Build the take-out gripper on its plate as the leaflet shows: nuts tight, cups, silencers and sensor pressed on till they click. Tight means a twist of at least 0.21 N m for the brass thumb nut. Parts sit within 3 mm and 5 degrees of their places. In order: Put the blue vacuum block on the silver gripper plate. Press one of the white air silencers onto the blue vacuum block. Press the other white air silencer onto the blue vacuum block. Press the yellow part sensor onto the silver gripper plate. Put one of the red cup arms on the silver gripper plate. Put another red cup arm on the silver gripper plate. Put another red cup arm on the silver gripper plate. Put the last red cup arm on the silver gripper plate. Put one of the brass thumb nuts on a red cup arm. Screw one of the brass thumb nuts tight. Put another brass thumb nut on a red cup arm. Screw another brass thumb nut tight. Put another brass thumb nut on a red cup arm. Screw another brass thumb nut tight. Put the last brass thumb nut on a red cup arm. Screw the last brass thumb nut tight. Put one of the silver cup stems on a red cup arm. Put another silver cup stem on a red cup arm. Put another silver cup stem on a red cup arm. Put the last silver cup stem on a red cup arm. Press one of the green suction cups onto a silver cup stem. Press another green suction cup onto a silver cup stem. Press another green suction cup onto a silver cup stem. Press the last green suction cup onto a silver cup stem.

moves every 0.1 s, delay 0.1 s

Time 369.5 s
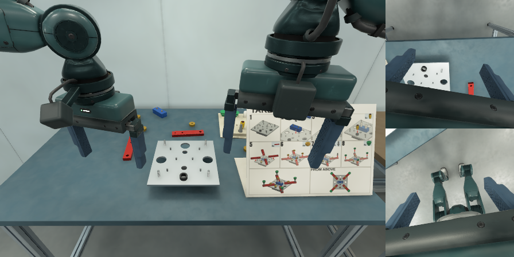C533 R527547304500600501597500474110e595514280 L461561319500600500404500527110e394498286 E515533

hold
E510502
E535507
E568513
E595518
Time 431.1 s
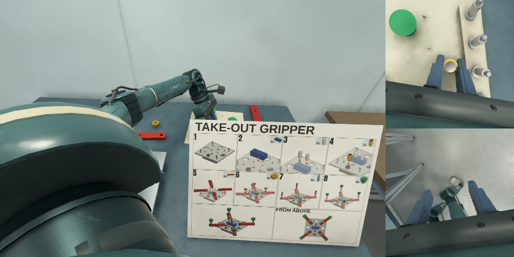C540 R621591195501600500495500400061e587540127 L523620397544587478455501411020e455565349 E550540

L492469492500504500500
L485462484500507499500
L474465471499511499500
L465473459499515500500
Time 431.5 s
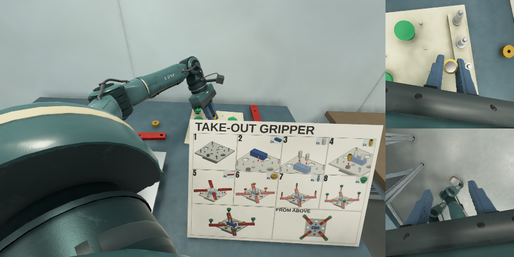C540 R621591195501600500495500400061e587540127 L518606392543587475448502415020e443558348 E550540

L461484453499518500500
L460493451499519500500
L459497450499519500500
L458497449499519500500
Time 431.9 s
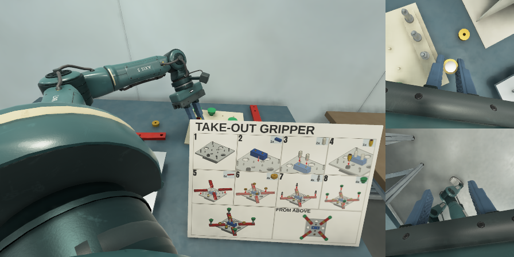C540 R621591195501600500495500400061e587540127 L501600371535587465427501431020e423544341 E550540

L457496449499519500500
L455496449499519500500
L456495450499519500500e480455471
L456494450499519500500
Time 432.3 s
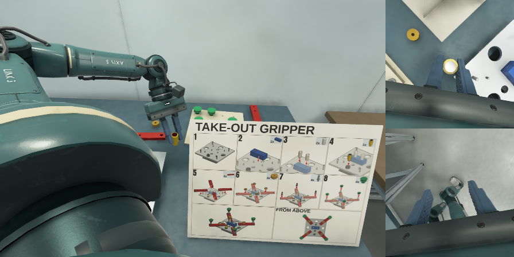C540 R621591195501600500495500400061e587540127 L482598349523587456411501455020e412521329 E550540

L456495451499519500500
L456496451499519500500
L456497451499519500500
L456499452500519500500
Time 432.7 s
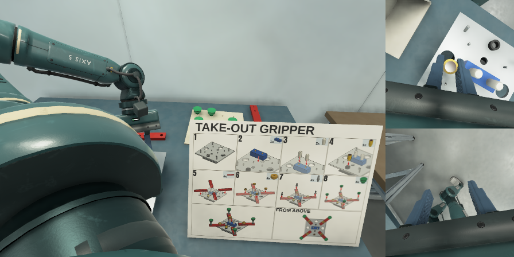C540 R621592195501600500495500400061e587540127 L463596327510586451402501481020e407506314 E550540

L461503458500517500500
L467507466499514500500
L478511478499510500500
L487513488500506501500
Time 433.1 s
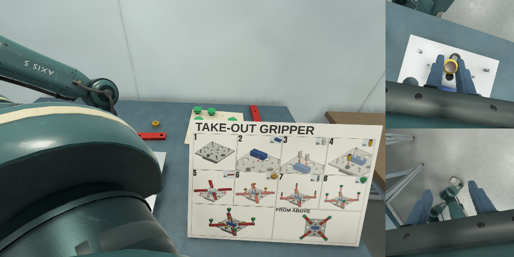C540 R621592195501600500495500400061e587540127 L447598310499586449400502504020e406499303 E550540

L494512495
L499509499
L500507501
L500505501
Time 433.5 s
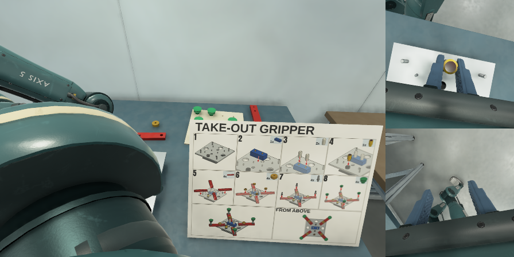C540 R621591195501600500495500400061e587540127 L445603308497586450400501508020e406500306 E550540

L501503500
hold
L500500500
hold
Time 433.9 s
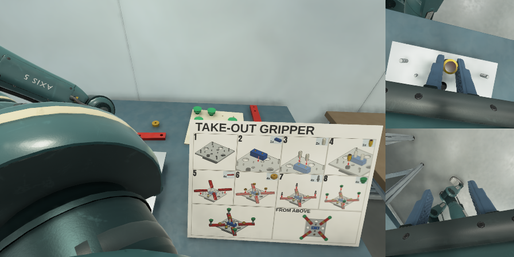C540 R621591195501600500495500400061e587540127 L445604308497586450400501508020e406501307 E550540

hold
L500502500
L500504500
L501505500
L501505500
L501505500
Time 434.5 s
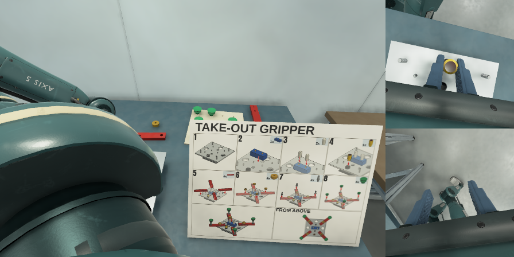C540 R621591195501600500495500400061e587540127 L445605308497586450400501508020e406502308 E550540

L501505500
L500505500
L499505500
L500506500
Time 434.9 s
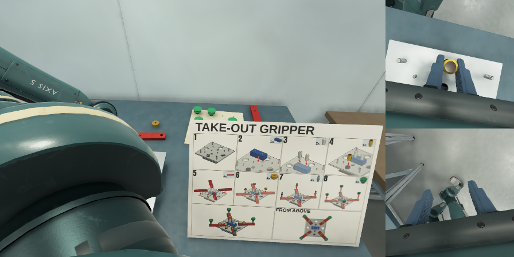C540 R621591195501600500495500400061e587540127 L445608308497586450400501508020e406503310 E550540

L500506501
L500505501
L500504500
hold
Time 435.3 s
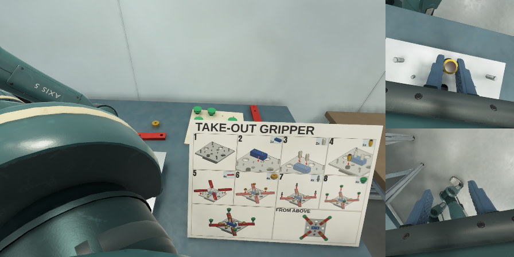C540 R621592195501600500495500400061e587540127 L445610308497586450400501508020e407504312 E550540

hold
hold
L500501500499500499516
hold
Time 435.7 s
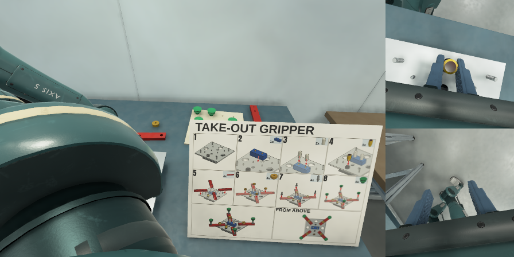C540 R621592195501600500495500400061e587540127 L445610308497587450400501508020e406504312 E550540

hold
hold
L500498500
L500494500
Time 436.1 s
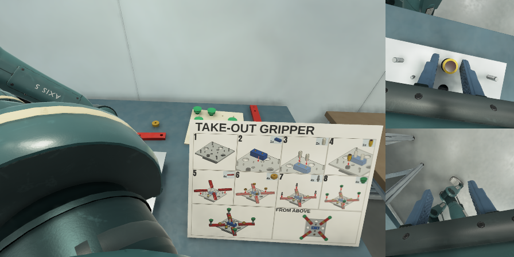C540 R621591195501600500495500400061e587540127 L445610308497586449400501508036e406504312 E550540

L500490500
L500484500
L501479502500500500522
L503474505500498500500
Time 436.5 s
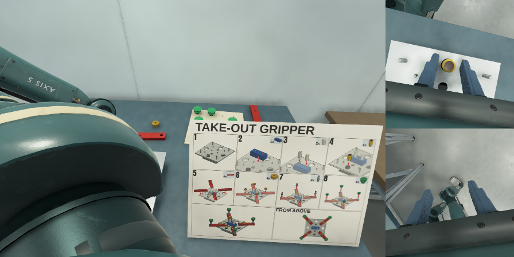C540 R621591195501600500495500400061e587540127 L445603309497586450400501508038e406501307 E550540

L507471511500496500500
L516476526501492500500
L526484541501487500500
L534495549500483500500
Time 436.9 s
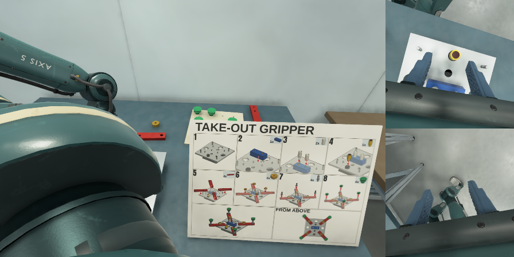C540 R621592195501600500495500400061e587540127 L452593320503587451400501496058e406500306 E550540

L537504551500482500500
L541511551501481500500
L544514549502480500500
L546515546502480500500
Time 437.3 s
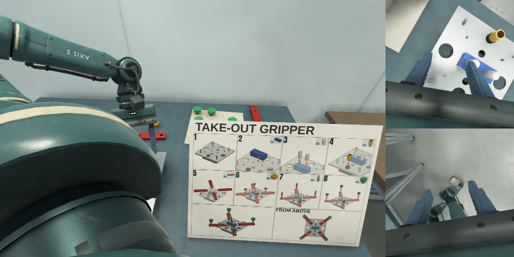C540 R621591195501600500496500400061e587540127 L467595339515587453404501471058e409510320 E550540

L549515543502479501500
L555516538502478501500
L559516532502478501500
L562516526501478501500
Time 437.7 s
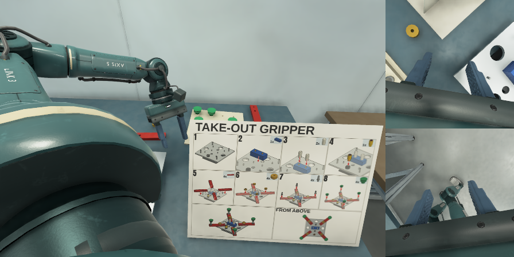C540 R621591195501600500495500400061e587540127 L493603358528589463420500440058e418535337 E550540

L563516520502478500500
L565517512502478501500
L566517506502479501500
L566516500502480501500
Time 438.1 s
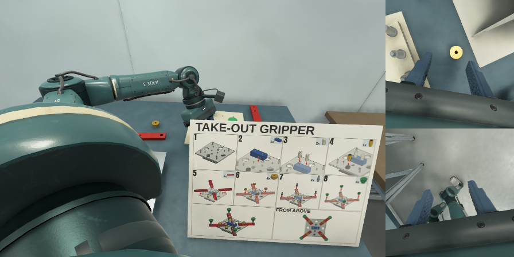C540 R621591195501600500495500400061e587540127 L522610364536590475443500418058e434559345 E550540

L564514496501480501500e544527508
L563512492501481501500
L562511489502482501500
L556510488502483500500
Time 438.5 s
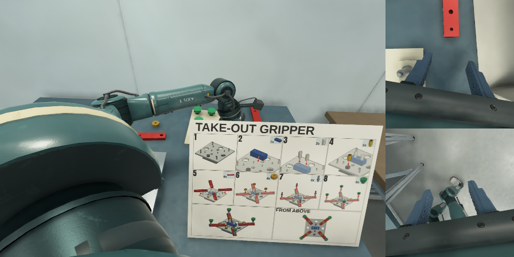C540 R621592195501600500495500400061e587540127 L549615361540591486469500405058e455569347 E550540

L549509487501485500500
L536507490501489500500
L524505492501493500500
L511503496
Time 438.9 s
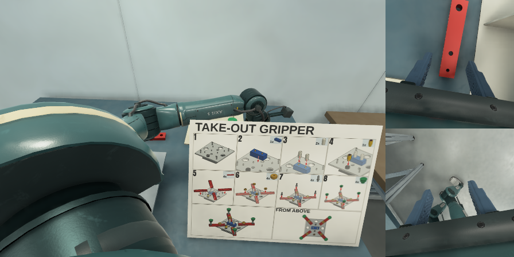C540 R621592195501600500495500400061e587540127 L565618357541591494486500401058e469574346 E550540

L504501498
hold
hold
L500505500
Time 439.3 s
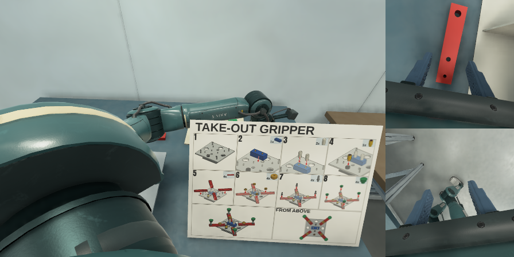C540 R621592195501600500496500400061e587540127 L566618356541591495486501401058e470574346 E550540

L499511500
L500515500
L500517500
L500515500
